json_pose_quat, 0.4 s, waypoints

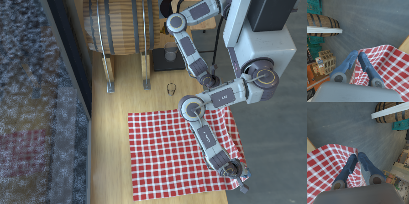R 57 11 171, -69 0 -72, -72 0 69, 2. L 57 427 172, -69 0 -72, 72 0 -69, 2. Base. Camera 477 789 1391, -5 -52 -85, -100 9 0
{"right": {"position": [0.057, 0.011, 0.171], "rotation": [0.262, 0.657, -0.656, -0.265], "gripper": 0.002}, "left": {"position": [0.057, 0.427, 0.172], "rotation": [0.265, -0.656, -0.657, 0.261], "gripper": 0.002}, "base": [0.000, 0.000, 0.000]}

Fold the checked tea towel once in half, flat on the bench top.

{"right": {"position": [0.148, 0.013, 0.241], "rotation": [0.231, 0.667, -0.670, -0.229], "gripper": 0.000}, "left": {"position": [0.147, 0.429, 0.242], "rotation": [0.230, -0.670, -0.667, 0.230], "gripper": 0.000}}
